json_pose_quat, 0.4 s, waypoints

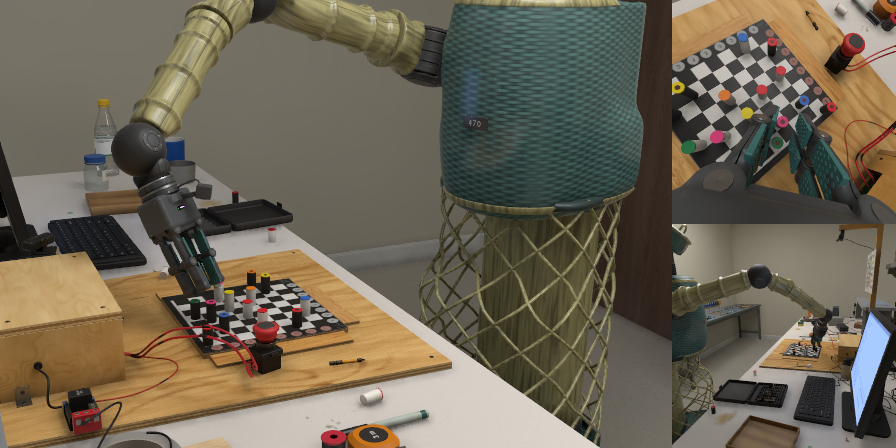R 928 -44 80, -11 48 -87, 97 23 0, 25. Camera 1755 967 562, -72 -63 -29, -66 75 1
{"arm": {"position": [0.928, -0.044, 0.080], "rotation": [0.200, -0.600, -0.758, -0.160], "gripper": 0.025}}

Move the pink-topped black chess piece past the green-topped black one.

{"arm": {"position": [0.921, -0.020, 0.083], "rotation": [0.192, -0.637, -0.727, -0.169]}}
